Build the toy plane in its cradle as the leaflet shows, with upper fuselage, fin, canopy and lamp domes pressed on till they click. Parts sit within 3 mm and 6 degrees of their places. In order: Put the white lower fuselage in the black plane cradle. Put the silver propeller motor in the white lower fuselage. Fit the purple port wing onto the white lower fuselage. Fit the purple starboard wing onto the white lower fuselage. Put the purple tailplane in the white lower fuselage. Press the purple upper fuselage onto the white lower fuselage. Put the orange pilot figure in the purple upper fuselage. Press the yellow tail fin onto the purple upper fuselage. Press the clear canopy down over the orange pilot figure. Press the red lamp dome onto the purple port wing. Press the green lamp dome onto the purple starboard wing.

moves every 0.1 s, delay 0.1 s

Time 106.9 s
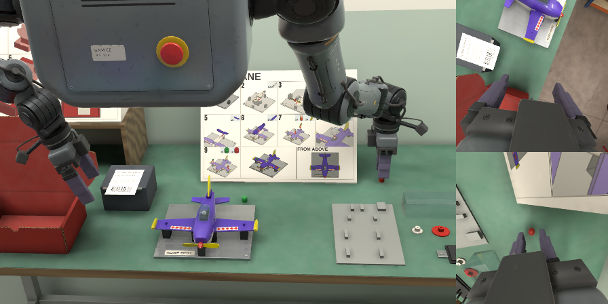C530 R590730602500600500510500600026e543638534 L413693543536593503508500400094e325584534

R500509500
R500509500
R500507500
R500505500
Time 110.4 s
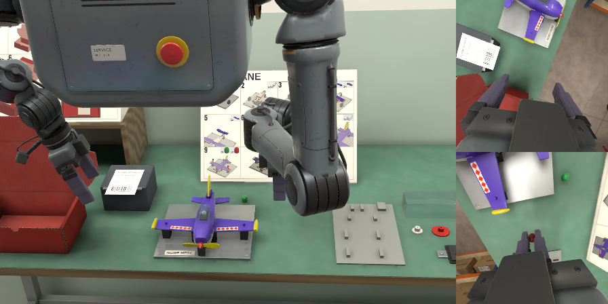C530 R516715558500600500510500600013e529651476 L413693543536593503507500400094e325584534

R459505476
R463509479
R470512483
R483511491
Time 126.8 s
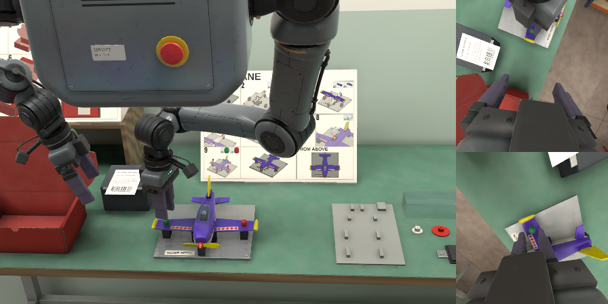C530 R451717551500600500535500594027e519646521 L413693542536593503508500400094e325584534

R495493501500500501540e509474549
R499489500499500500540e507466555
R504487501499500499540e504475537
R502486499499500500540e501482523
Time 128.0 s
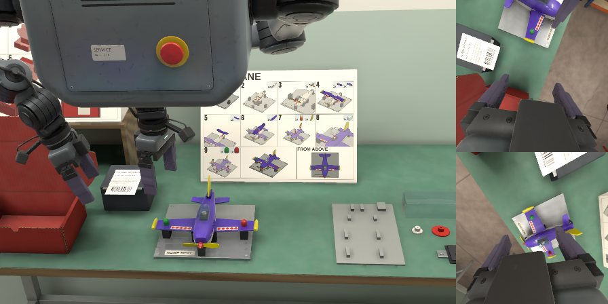C530 R451694551500600500535500594094e520611563 L413693543536593503507500400094e325584534

hold
hold
hold
hold
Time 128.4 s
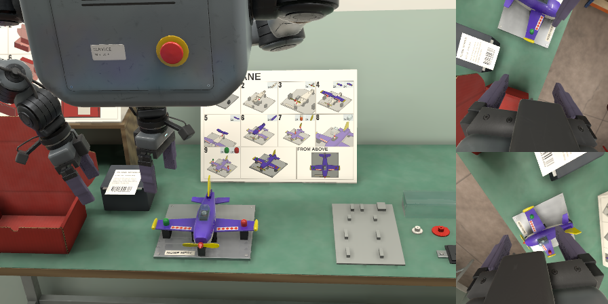C530 R451693551500600500535500594094e520610564 L413693542536593503507500400094e325583534

hold
hold
hold
hold
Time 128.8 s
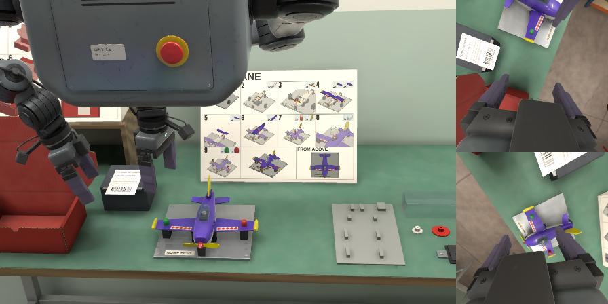C530 R451693551500600500535500594094e520610564 L413693542536593503507500400094e325583534

done
